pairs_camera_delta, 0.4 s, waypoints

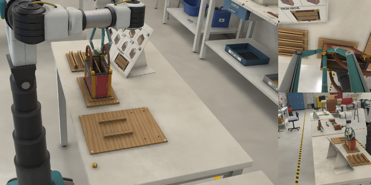R -193 -205 1722, -7 84 53, -7 53 -85, 21, tips 0 -17 199, 16 8 199, -13 8 199. Base. Camera 909, 8 -85 -53

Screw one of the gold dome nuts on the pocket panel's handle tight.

position x=+0 y=+0 z=+0 rotation rx=+4.0 ry=-44.6 rz=-27.7 grip=+5 thumb thumb_x=+0 thumb_y=-1 thumb_z=+0 index index_x=+0 index_y=+0 index_z=+0 middle middle_x=+0 middle_y=+0 middle_z=+0 | base forward=+1 left=+0 turn_left=+0.0
